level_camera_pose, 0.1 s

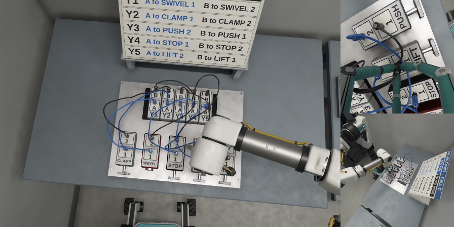R 102 1000 109, 5 99 13, -87 11 -48, 7, tips 0 -10 198, 10 6 199, -7 3 197. Base. Camera 1083, -1 97 24, 100 1 0
R526750277505599513413511452007t500500500i500500500m500500500 B500500500

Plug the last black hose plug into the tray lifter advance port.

R526750278505599513413511452000t500508497i486491494m513494495
